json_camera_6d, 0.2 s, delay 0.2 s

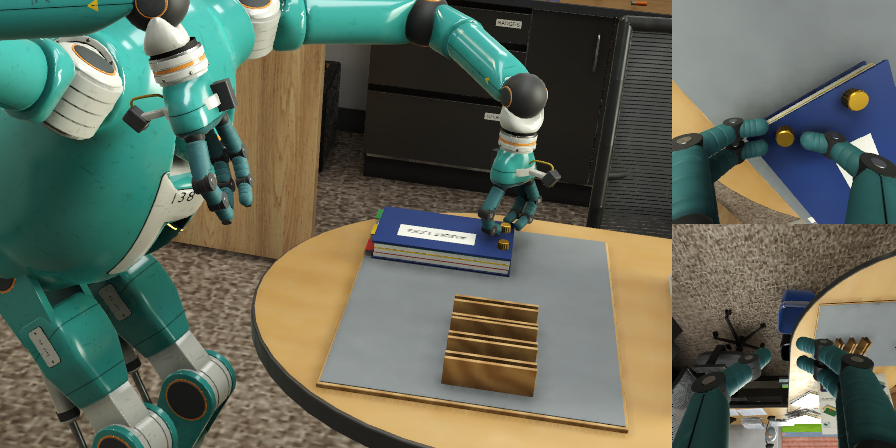R -118 -25 1241, 30 90 32, 18 -38 91, 27, tips 0 -23 146, 12 21 147, -12 21 147. L 280 11 1859, -7 91 41, -70 24 -67, 30, tips 0 24 129, 12 -23 131, -12 -23 130. Base. Camera 1521, 6 -91 -40
{"right": {"position": [-0.118, -0.025, 1.241], "rotation": [-0.937, 0.217, 0.273, 0.177, -0.377, 0.909], "gripper": 0.027, "thumb": [0.000, -0.023, 0.146], "index": [0.012, 0.021, 0.147], "middle": [-0.012, 0.021, 0.147]}, "left": {"position": [0.280, 0.011, 1.859], "rotation": [0.707, 0.332, -0.624, -0.703, 0.243, -0.668], "gripper": 0.030, "thumb": [0.000, 0.024, 0.129], "index": [0.012, -0.023, 0.131], "middle": [-0.012, -0.023, 0.130]}, "base": [0.000, 0.000, 0.000]}

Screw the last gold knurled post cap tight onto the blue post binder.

{"right": {"position": [-0.118, -0.024, 1.241], "rotation": [-0.937, 0.217, 0.272, 0.177, -0.377, 0.909], "gripper": 0.027, "thumb": [0.000, -0.023, 0.146], "index": [0.012, 0.021, 0.147], "middle": [-0.012, 0.021, 0.147]}, "left": {"position": [0.280, 0.012, 1.859], "rotation": [0.987, 0.122, -0.107, -0.146, 0.389, -0.910], "gripper": 0.020, "thumb": [0.000, 0.019, 0.129], "index": [0.012, -0.018, 0.131], "middle": [-0.012, -0.018, 0.130]}, "base": [0.000, 0.000, 0.000]}
